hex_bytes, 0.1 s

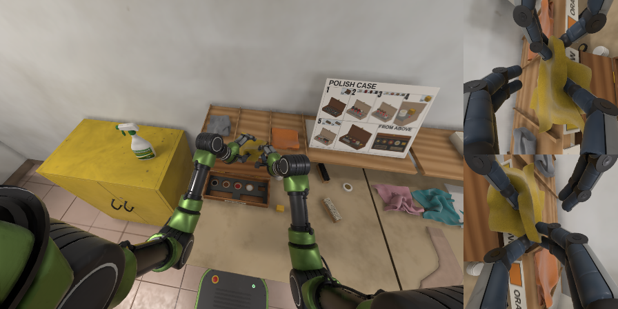R 135 635 495, -27 34 90, 6 -93 37, 0, tips 0 -10 146, 12 1 147, -12 1 147. L 82 631 511, 74 34 58, -7 90 -44, 52, tips 0 35 145, 12 -34 146, -12 -34 147. Base. Camera 1811, 0 80 59, 100 0 0

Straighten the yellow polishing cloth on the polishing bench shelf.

800800800800800800FFF8008008008008008008008008007DD7F17E08147B3826956800800800800800800800800800800800800
